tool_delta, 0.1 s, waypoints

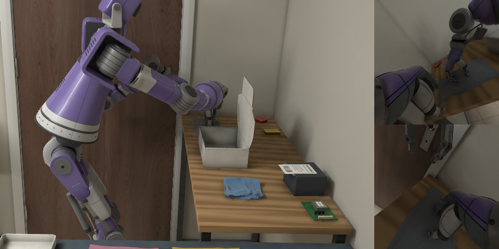R 141 733 2078, 0 100 -1, -9 1 100, 42, tips 15 18 124, 21 75 125, 4 75 125, -13 75 122. L 12 633 2137, 20 98 5, -95 21 -25, 42, tips 15 -19 125, 21 -75 126, 4 -75 125, -13 -76 121. Base. Camera 748, 2 33 94, 100 -6 0

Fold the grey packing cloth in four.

R500500503500500500501t500500500i500500500m500501500r500500500 L500500500499500500499t500500500
